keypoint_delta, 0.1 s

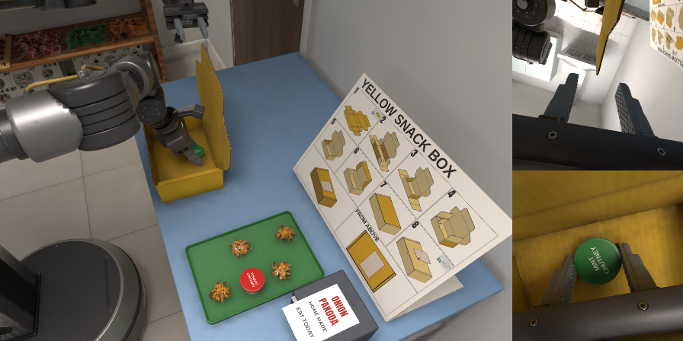R -164 705 647, 36 93 12, 31 0 -95, 50. L -156 467 832, 31 0 -95, 95 9 31, 45. Base. Camera 1528, 0 77 64, 100 0 0

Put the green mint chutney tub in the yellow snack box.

R500500500496500510503500491 L500500500 B500500500
